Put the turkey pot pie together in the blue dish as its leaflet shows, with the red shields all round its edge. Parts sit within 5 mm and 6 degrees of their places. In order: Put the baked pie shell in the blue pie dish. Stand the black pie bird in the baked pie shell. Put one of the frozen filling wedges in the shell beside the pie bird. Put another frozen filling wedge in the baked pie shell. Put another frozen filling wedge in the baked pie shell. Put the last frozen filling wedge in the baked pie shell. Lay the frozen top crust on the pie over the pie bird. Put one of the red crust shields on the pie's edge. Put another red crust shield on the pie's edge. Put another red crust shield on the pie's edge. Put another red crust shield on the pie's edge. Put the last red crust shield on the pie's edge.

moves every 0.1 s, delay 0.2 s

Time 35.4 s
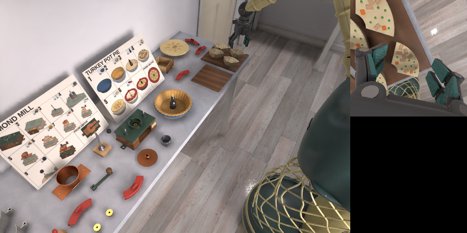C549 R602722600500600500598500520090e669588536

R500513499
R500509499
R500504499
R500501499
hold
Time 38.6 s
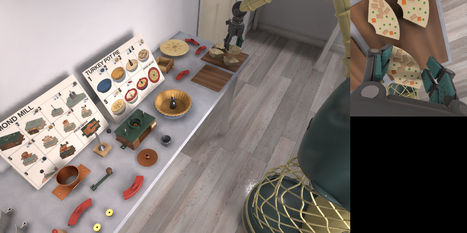C549 R586714584501600500595499531071e662583526

R466499468500493501500
R466499468500493500500
R466500470500492500500e482503491
R466500470500492500500
R466499469499493501500
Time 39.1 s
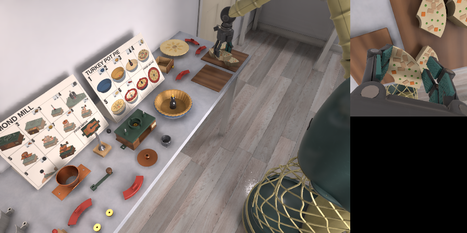C549 R567714567501600500590499544071e651584519

R466498468499493501500
R466498469500493500500
R467499470500493500500
R466500469500492500500e481507490
R466500469500492501500
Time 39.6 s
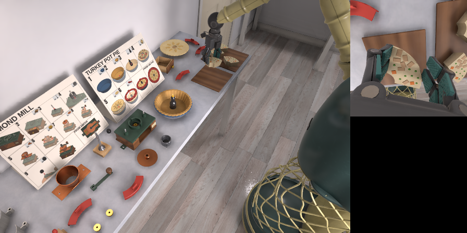C549 R549713550501600500583499556071e639586512

R467499469500493501500
R466499469499493500500
R465499469499492500500
R465500469500492501500
R466500469500493501500
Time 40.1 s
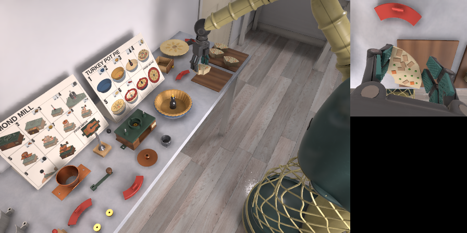C549 R530713533501600500574500568071e628591505

R465499469500493500500
R465500469500493500500e478516488
R466500470500493501500
R468500470500493501500
R469499470500493501500
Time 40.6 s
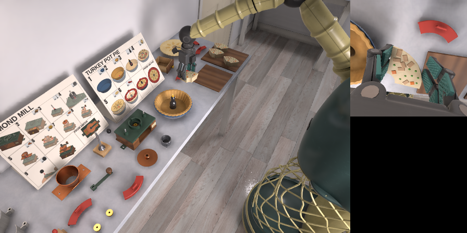C549 R511714516501600500564500577071e616599497

R472500473500494500500
R476500476500495500500
R480500478499496500500
R483500479
R486500481500500501500
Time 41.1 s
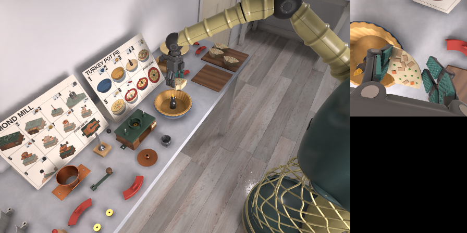C549 R497714502501600500555500583071e606607490

R489501482
R491500485
R493500490
R497500495
hold
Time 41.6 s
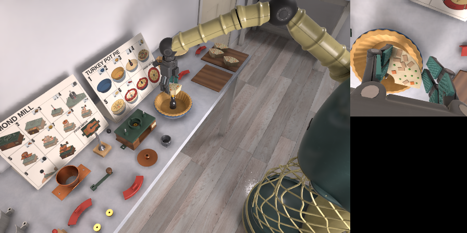C549 R491714493500600500555500584071e602610484

hold
R500499500
hold
R500504499
R500509499
R500513499e497507504
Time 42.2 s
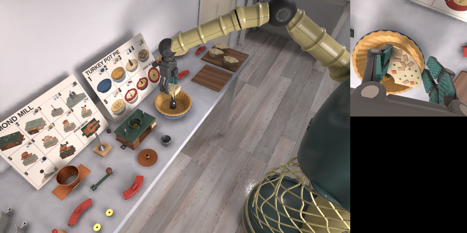C549 R491714493500600500555500583071e601610484

R501514499
R501513499
R500511499
R500508499
R500505499
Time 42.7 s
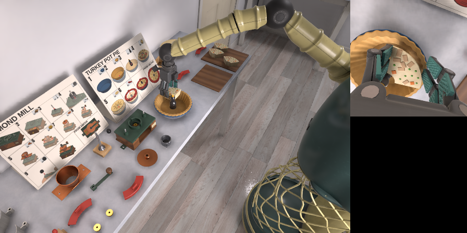C549 R491721492500600500555500583071e600613485

R501502500
hold
R500500500
hold
R500500499500500500515
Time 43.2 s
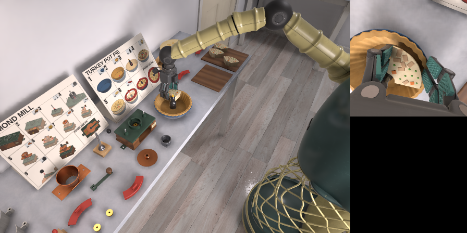C549 R491724492500600500555500583071e599614485

hold
R500500500
hold
R500499500
R500493499
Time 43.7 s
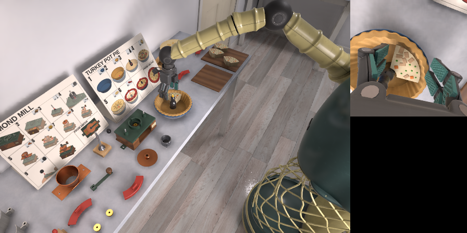C549 R491724492500600500555500583086e599614485

R500486499
R500479500
R501475500
R501473499
R500474499
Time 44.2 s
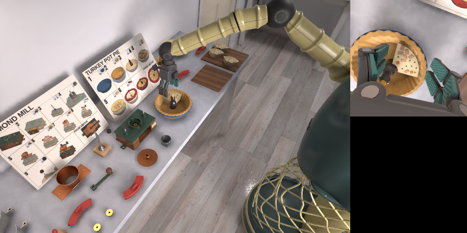C549 R491715492500600500555500583086e601610484

R500483500
hold
hold
hold
R505499505500501500500
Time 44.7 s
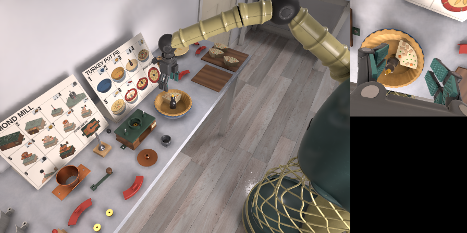C549 R491708492500600500555500583086e603607483

R511499510500503500500
R517499516500505500500
R522499519500505500500
R527500523500507500500e518483515
R532500528500508500500
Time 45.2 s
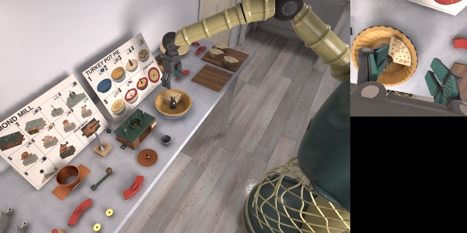C549 R498708498500600500560500580086e608603486

R534500530500509500500
R535499530500509499504
R534499530500509499500
R533499530500509500500
R534501531500509499497
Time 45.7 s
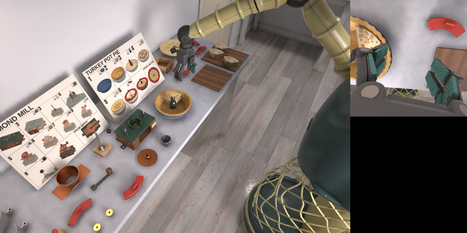C549 R516708514500600500573500569090e620593494

R534501530500509499500
R535502529500509499500e521489514
R535501529500509500500
R535502530500508500500
R534502531501508499500
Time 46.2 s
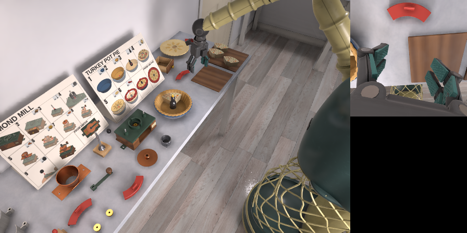C549 R535709531500600500583500555087e631586502

R534503530501507499505
R535503529500507500500
R535503530500507500500e521495515
R534504531500507499497
R533506530500507499500
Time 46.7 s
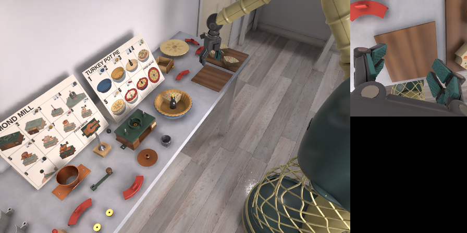C549 R554711548500600500590500543092e643582509

R533505529500507500500
R534505528501507500500
R535505529501507499500e518498513
R534506529500507499500
R532505528500506500500
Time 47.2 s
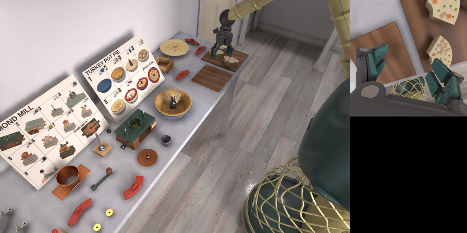C549 R570714563500600500595500532089e650581515

R527504523500505500500
R522502518501505499500
R516502513501504499500
R511502509
R506501505500501500500
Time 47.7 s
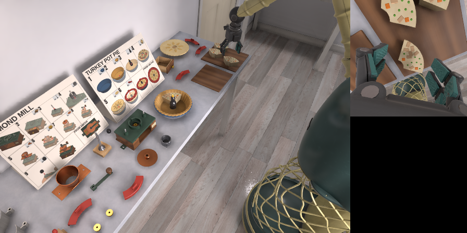C549 R586716577500600500598500521089e660581522

hold
hold
hold
hold
R501505500
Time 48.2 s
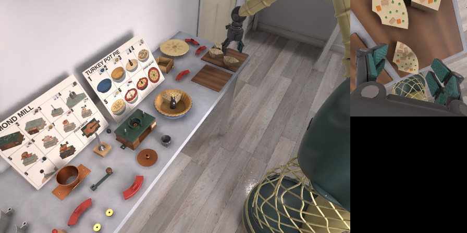C549 R587716578500600500598500520089e660581523

R501511500
R501516500
R500517499
R500518499
R501517499
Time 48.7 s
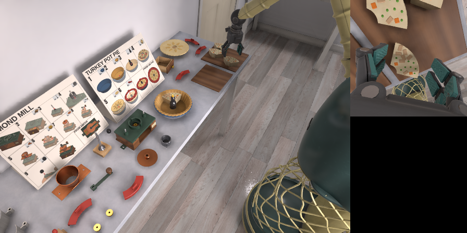C549 R588723578500600500598500520089e658583525

R501514500
R500510500
hold
hold
R500499499500500500477
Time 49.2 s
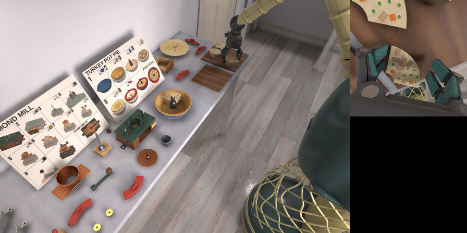C549 R588730578500600500598500520089e655587527

hold
R500500500
hold
hold
hold
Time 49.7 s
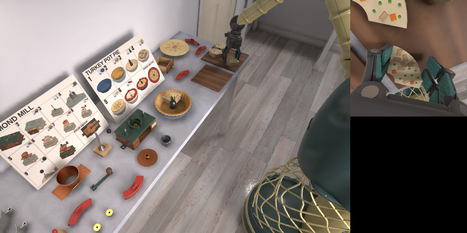C549 R588729578500600500598500520071e656586527

R500494500
R500488500
R500482499
R500479499e510491496
R498479498
R497481496
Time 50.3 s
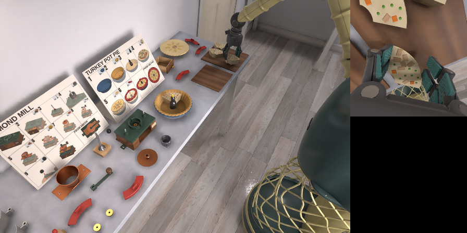C549 R588723578500600500598500520071e658583525

R494486492500501500500
R490489488500503500500
R485493482500505500500
R480496476500507500500
R476498470500508500500
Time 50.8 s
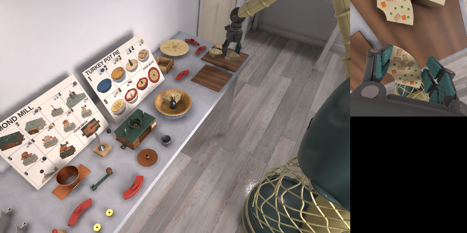C549 R584716573500600500599500516071e657580519

R473498467500509500500
R472498465500509500500e478499476
R471498463499509500500
R471498463499509500500
R471497465500510500500
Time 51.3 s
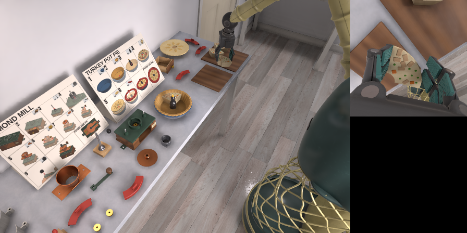C549 R569715555500600500600500499071e645578505

R470497464500510500500
R470498464500509501500
R471499465500509501500e481503475
R471499465499509500500
R470498465499510500500
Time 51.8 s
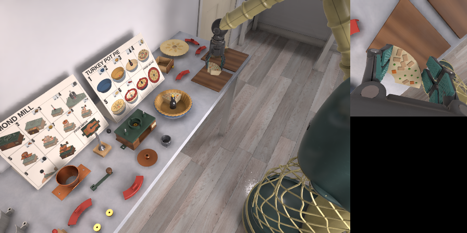C549 R553714535500600500598500481071e633579489

R471498465500510500500
R471499464500509500500
R471498464500509501500e484507475
R471498464500509501500e489506486
R471498464500509501500e492506495
